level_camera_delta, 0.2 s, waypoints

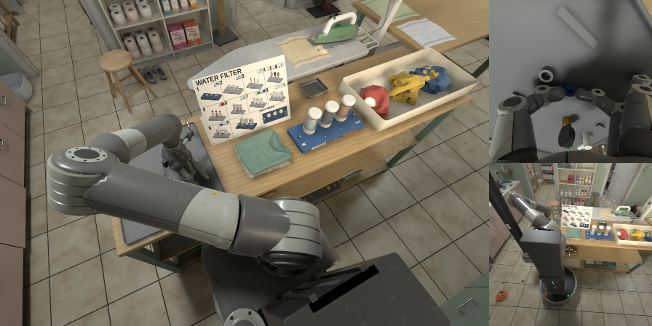R -272 884 463, -3 99 -10, 87 -3 -49, 16, tips 0 -21 158, 30 115 165, 0 18 159, -30 106 170. Base. Head -26 60. Camera 895, 0 87 50, 100 0 0

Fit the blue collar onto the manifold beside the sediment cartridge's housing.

R503478502501497503485t500502499i500496503m500497499r500495503 B500500500
